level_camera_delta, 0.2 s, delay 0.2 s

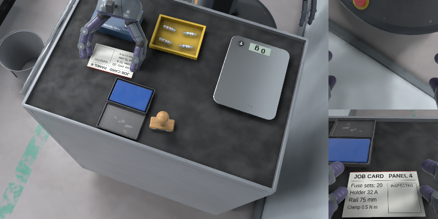R -115 829 456, -20 66 -73, -96 0 26, 117, tips 22 -68 176, 22 68 176, -22 69 176, -22 -69 176. L 697 1386 1050, 4 100 -8, -24 9 97, 151, tips 22 87 176, 22 -87 176, -22 -87 176, -22 87 176. Camera 1821, 3 94 35, 100 -3 0

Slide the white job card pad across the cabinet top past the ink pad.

R446505487494504501501t500500500i500500500m500496501r500510501 L499499500500500500500
